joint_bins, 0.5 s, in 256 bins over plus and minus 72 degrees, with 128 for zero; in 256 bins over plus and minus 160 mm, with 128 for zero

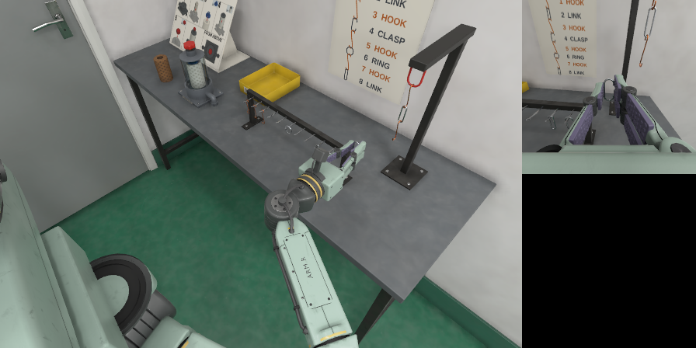R joints 71 88 -86 138 4 -62 -98, 793 12 217, 100 9 0, 9 -99 6, 16. Torso joints 561. Base. Camera 316 -281 738, 38 54 -75, 78 -62 -5

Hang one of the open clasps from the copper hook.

134 131 132 120 135 140 127 28 128 128 128 128
